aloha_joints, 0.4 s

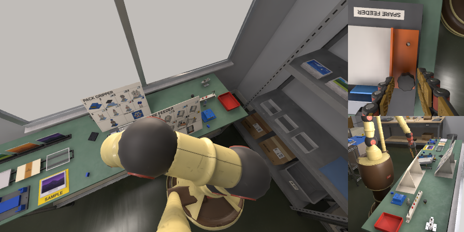R joints -72 5 51 96 -26 23 -16, 226 457 96, 20 6 -98, -90 -37 -20, 38. Torso joints 255. Base. Camera 38 189 948, 47 -7 -88, -13 -99 0
[-1.261, 0.093, 0.898, 1.670, -0.455, 0.398, -0.286, 0.29, 0.255, 0.000, 0.000, 0.000]

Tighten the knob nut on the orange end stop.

[-1.261, 0.181, 0.753, 1.769, -0.495, 0.357, -1.080, 0.29, 0.255, 0.000, 0.000, 0.000]
